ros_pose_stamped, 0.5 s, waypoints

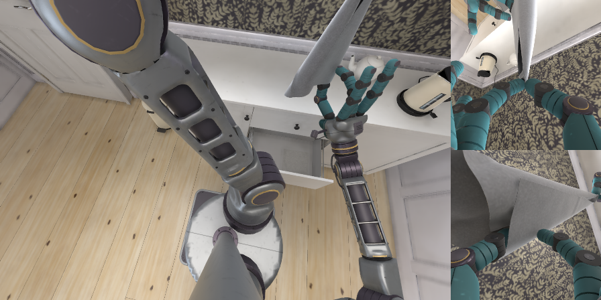R 236 594 1245, -43 73 53, 27 -45 85, 42, tips 0 -36 232, 37 164 206, 0 34 235, -37 164 206. L 172 614 1595, 30 40 -87, -80 60 0, 0, tips 0 13 232, 37 -124 232, 0 -14 236, -37 -124 232. Camera -38 60 1738, -7 36 -93, 98 19 0
right_pose: {position: {x: 0.2364, y: 0.5942, z: 1.2450}, orientation: {x: 0.127, y: -0.469, z: -0.842, w: 0.233}}
right_gripper: {position: 0.0418}
right_thumb: {thumb_x: 0.0000, thumb_y: -0.0363, thumb_z: 0.2321}
right_index: {index_x: 0.0368, index_y: 0.1643, index_z: 0.2062}
right_middle: {middle_x: 0.0000, middle_y: 0.0338, middle_z: 0.2345}
right_ring: {ring_x: -0.0368, ring_y: 0.1642, ring_z: 0.2063}
left_pose: {position: {x: 0.1719, y: 0.6136, z: 1.5955}, orientation: {x: -0.432, y: 0.864, z: 0.116, w: 0.231}}
left_gripper: {position: 0.0000}
left_thumb: {thumb_x: 0.0000, thumb_y: 0.0128, thumb_z: 0.2321}
left_index: {index_x: 0.0368, index_y: -0.1240, index_z: 0.2319}
left_middle: {middle_x: 0.0000, middle_y: -0.0139, middle_z: 0.2363}
left_ring: {ring_x: -0.0368, ring_y: -0.1240, ring_z: 0.2319}

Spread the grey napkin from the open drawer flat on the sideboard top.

right_pose: {position: {x: 0.2368, y: 0.5934, z: 1.2619}, orientation: {x: 0.125, y: -0.468, z: -0.844, w: 0.231}}
right_gripper: {position: 0.0420}
right_thumb: {thumb_x: 0.0000, thumb_y: -0.0364, thumb_z: 0.2321}
right_index: {index_x: 0.0369, index_y: 0.1641, index_z: 0.2056}
right_middle: {middle_x: 0.0000, middle_y: 0.0335, middle_z: 0.2344}
right_ring: {ring_x: -0.0369, ring_y: 0.1640, ring_z: 0.2057}
left_pose: {position: {x: 0.1719, y: 0.6139, z: 1.5955}, orientation: {x: -0.432, y: 0.864, z: 0.115, w: 0.231}}
left_gripper: {position: 0.0002}
left_thumb: {thumb_x: 0.0000, thumb_y: 0.0001, thumb_z: 0.2269}
left_middle: {middle_x: 0.0000, middle_y: 0.0075, middle_z: 0.2270}
